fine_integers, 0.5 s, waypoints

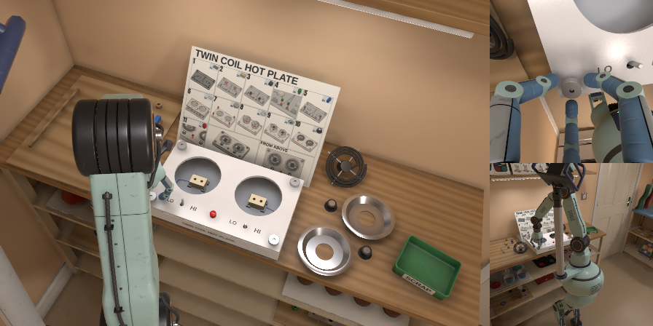R 314 178 77, 0 0 -100, -66 -75 0, 38, tips 0 -27 146, 23 13 147, -23 14 146. Base. Camera -177 -218 1030, 57 17 -80, 35 -94 5
31391,17759,7655,-29356,11122,-52,3763,0,-2679,14645,2330,1321,14697,-2310,1373,14631,0,0,0

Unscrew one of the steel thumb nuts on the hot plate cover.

31293,17778,7556,-29507,10712,-49,1311,0,-1378,14647,1230,721,14597,-1310,773,14631,1,5,0
